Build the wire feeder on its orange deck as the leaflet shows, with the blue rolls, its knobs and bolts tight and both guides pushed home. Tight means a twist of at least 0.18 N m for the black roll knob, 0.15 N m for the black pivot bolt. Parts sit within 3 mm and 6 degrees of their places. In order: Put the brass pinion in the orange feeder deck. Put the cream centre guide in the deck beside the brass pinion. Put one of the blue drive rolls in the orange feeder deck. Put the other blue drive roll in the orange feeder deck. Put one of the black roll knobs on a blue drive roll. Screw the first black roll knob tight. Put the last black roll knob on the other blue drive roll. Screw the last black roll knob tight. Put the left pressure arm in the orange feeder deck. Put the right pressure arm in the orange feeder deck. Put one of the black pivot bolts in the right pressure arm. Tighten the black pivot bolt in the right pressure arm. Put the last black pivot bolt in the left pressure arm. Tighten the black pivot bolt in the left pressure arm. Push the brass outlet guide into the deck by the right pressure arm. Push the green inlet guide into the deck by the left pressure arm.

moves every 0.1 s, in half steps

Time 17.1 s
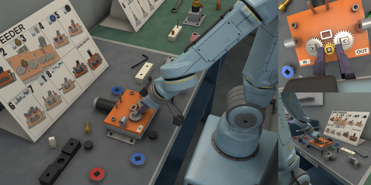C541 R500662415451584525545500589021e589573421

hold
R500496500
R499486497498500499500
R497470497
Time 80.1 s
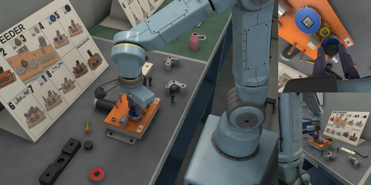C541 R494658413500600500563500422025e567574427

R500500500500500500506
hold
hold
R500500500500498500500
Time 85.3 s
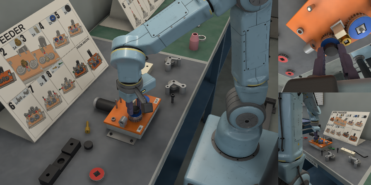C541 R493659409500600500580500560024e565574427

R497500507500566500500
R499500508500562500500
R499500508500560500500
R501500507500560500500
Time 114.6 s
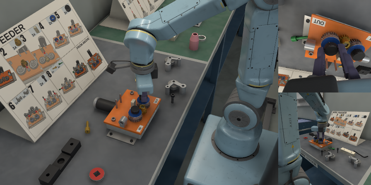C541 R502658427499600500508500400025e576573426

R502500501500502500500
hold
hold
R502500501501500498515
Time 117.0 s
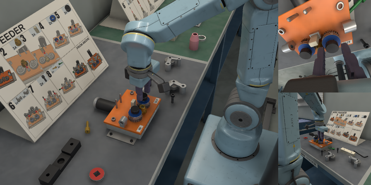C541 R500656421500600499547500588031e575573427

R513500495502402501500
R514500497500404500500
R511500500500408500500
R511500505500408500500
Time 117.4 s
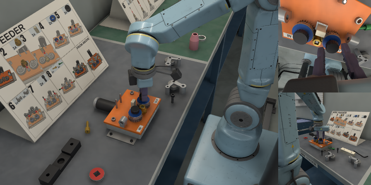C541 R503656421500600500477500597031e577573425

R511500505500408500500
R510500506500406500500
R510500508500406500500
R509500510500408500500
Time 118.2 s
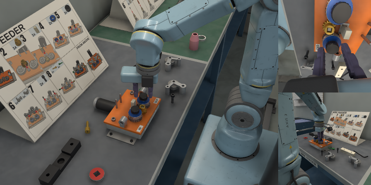C541 R505657424500600500400500506031e580572425

R497510503500480500500
hold
hold
R503500499501504498500
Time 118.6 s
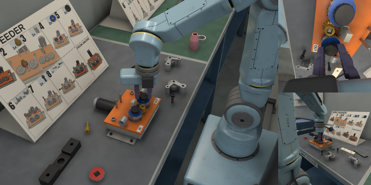C541 R505658424499600500400499500025e579572425

R501500498501526498500
R500500494500554500500
R499500493500576500500
R497502492500590500500
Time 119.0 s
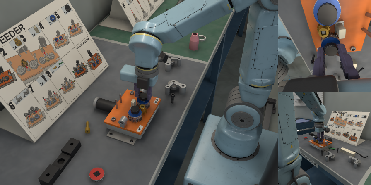C541 R505658423500600500409500542025e579572425

R497502492500594500500
R494500493500596500500
R493500495498594499500
R493500497498594499500
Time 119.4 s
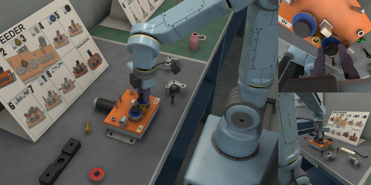C541 R503658422499600499459500591025e578573426

R493500497501596498500
R492500499501596498500
R489500500500596500500
R490500502500598500500
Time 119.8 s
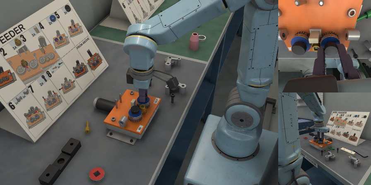C541 R501658421500600500529500596024e575573426

R490500504498600499500
R491500507498600499500
R492500508500600500500
R494500510500600500500
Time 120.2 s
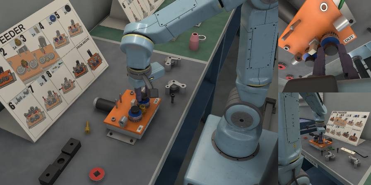C541 R499658423500600500587500549024e574573427

R497500512500602500500
R499500513500602500500
R501500513500604500500
R504500512500602500500
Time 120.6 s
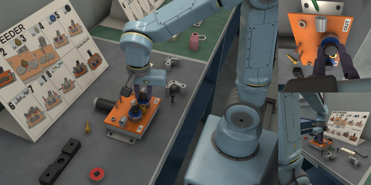C541 R499658425500600500597500475024e573573428

R506500511500604500500
R509500510500604500500
R510500508500602500500
R510500506500598500500
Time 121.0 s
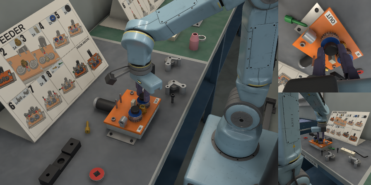C541 R500658427500600500552500415024e574573427

R510500506500584500500
R507500503500556500500
R506500500500532500500
hold
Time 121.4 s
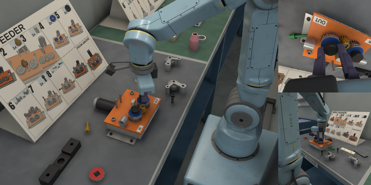C541 R501658427499600500517500401024e576573427

hold
R502500501500500500515
R502500501500500500507
hold
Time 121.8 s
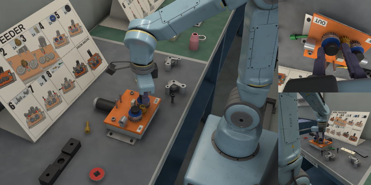C541 R501658427499600500516500401031e576573427

hold
R501500498501498498500
R499496502500488500500
R497488503500474500500
R495488502500456500500
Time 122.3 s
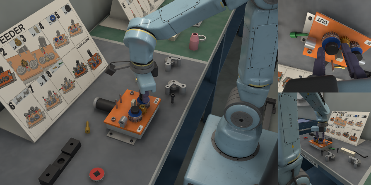C541 R501657428500600500525500403031e576573427

R490496498500440500500
R492500494500422500500
R490500492500406500500
R491500490500398500500
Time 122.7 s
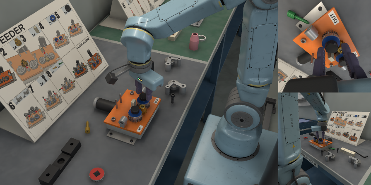C541 R499656427499600500574500433031e575573427

R494502489500396500500
R496500488500396500500
R499498487500396500500
R501500487502398501500
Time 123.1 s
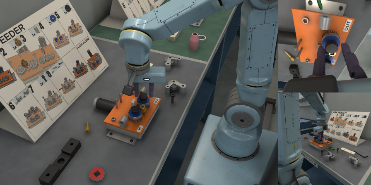C541 R498656424500600499600500504031e573573428

R504500486502398501500
R505500487500400500500
R508500490500400500500
R509500493500400500500
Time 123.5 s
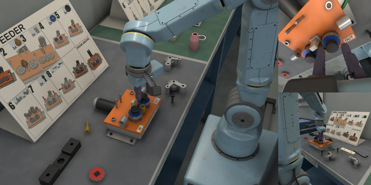C541 R499656422500600499570501572031e574573427

R511500494500402500500
R510500496502404501500
R512500498502402501500
R513500501500402500500
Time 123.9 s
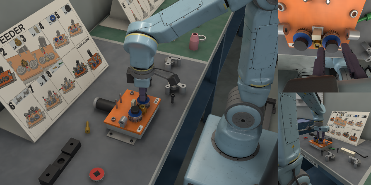C541 R502656421500600500503500600031e577573426

R512500503500404500500
R512500503500408500500
R511500505500408500500
R510500508500408500500
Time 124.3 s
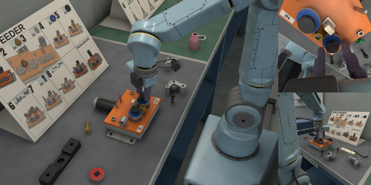C541 R504656421500600500437500578031e579572425

R507500509500408500500
R506500511500406500500
R504498510499408502500
R501504509499424502500
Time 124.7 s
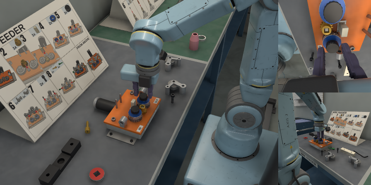C541 R506656424500600499402500519031e580572425

R497512507500452500484
R496512505500474500500
hold
hold
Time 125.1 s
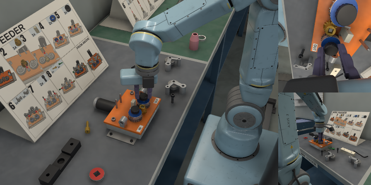C541 R505658425500600499400500495025e579572426

hold
R501502498500518500500
R500502494501546498500
R499502493501570498500
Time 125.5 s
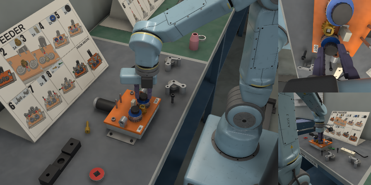C541 R505658424500600500401500511024e579572426

R498502490500586500500
R497502492500594500500
R495502491500596500500
R492502492500596500500
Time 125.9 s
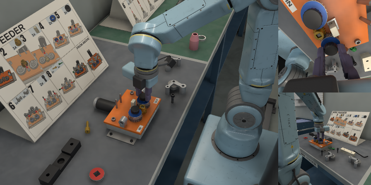C541 R504658422500600500429500570024e578572426

R492502494500596500500
R491502496498598499500
R490502498498598499500
R489502500498596499500
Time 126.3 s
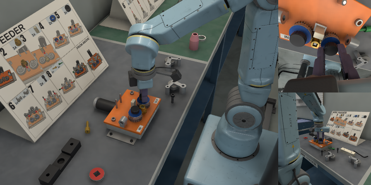C541 R502658421500600500493500600024e576573426

R490502502500596500500
R490502502500600500500
R491502505498600499500
R492502508498602499500
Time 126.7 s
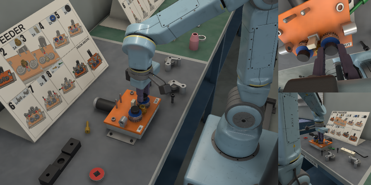C541 R500658422499600500561500579024e574573427

R494502508498602499500
R496502509500600500500
R498502510500602500500
R500502511500602500500
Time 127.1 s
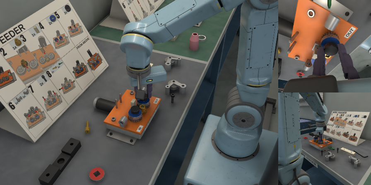C541 R499658424499600500599501516024e573573427

R502502512498604499500
R504502510498606499500
R506502511500606500500
R507502509500602500500
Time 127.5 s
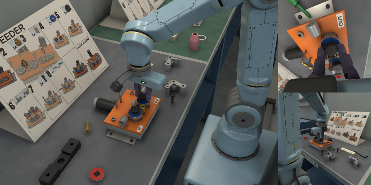C541 R499658426499600500581500442024e574573428

R510502508500596500500
R508502506500576500500
R507502503500550500500
R504502502498526499500
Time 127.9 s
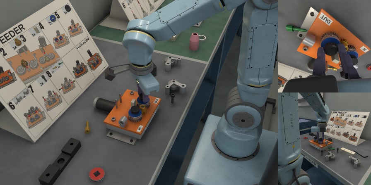C541 R501658427499600500538500408024e575573427

hold
hold
R502502501501500498515
R502502501501500498506
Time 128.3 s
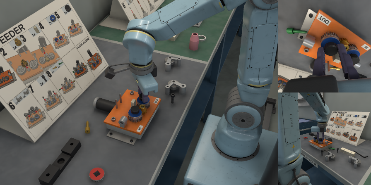C541 R501658427499600500534500406024e575573427

hold
hold
R500498500500498500500
R497492501500486500500
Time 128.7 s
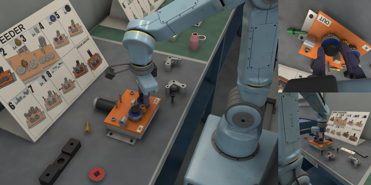C541 R501658427500600500535500406030e575573427

R495486502500470500500
R494490500500452500500
R493496495500436500500
R492500492500416500500
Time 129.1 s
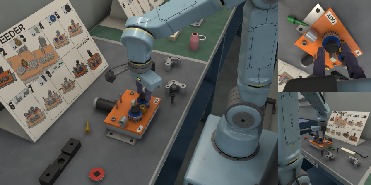C541 R500656427500600500564500424030e575573427

R491500490500404500500
R494500489500400500500
R496500488500398500500
R499500487500396500500
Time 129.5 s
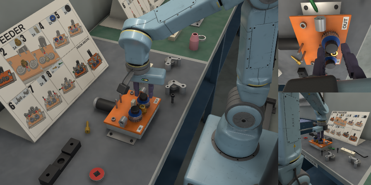C541 R499656425500600500599500487030e573573428

R499500487500396500500
R504500486500398500500
R507500488500400500500
R508500490500398500500
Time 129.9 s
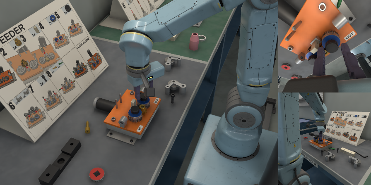C541 R499656422500600500580500560030e574573427

R509500493500398500500
R511500494499402502500
R513500495499402502500
R514500497502402501500
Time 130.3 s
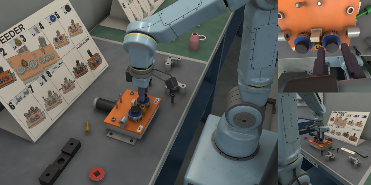C541 R501656421500600499518501598030e576573426

R513500501502402501500
R512498503500404500500
R511500505500406500500
R510500506500406500500
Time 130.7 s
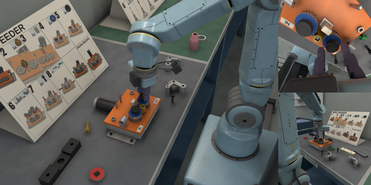C541 R504656421500600500448500585030e579572426

R510500508500408500500
R507500509500408500500
R504500510500410500500
R501508509500430500500
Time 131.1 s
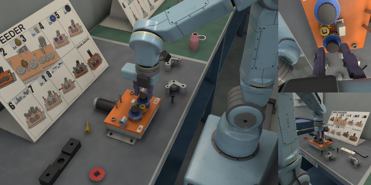C541 R505656423500600500406500533030e580572426

R500514506500456500485
R498512504500480500500
hold
R500500500500500500500
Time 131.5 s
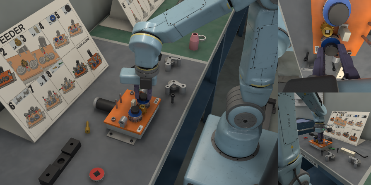C541 R505658424500600500401500513025e579572426

hold
hold
R503500499500504500500
R502500496500528500500
R500502494500556500500
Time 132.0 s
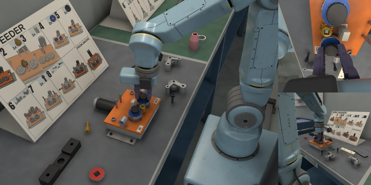C541 R505658424500600500402500521024e579572426

R499502493500578500500
R497502492500590500500
R495502491500594500500
R494502493500598500500
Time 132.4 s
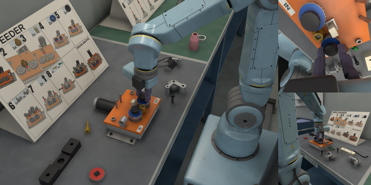C541 R504658422499600500433500574024e578572426

R492502494498598499500
R491502496498598499500
R490502498498600499500
R492502499498598499500
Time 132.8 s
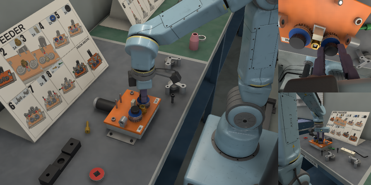C541 R502658421499600500500500600024e576573427

R491502501498598499500
R492500503498600499500
R493500506498600499500
R494500508498600499500
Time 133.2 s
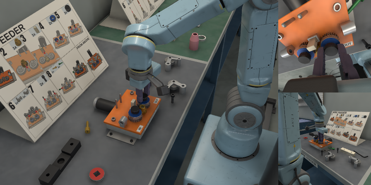C541 R500658422499600500567500575024e574573427

R498500510501594498500
R502502512501584498500
R504500510501576498500
R507500509501566498500
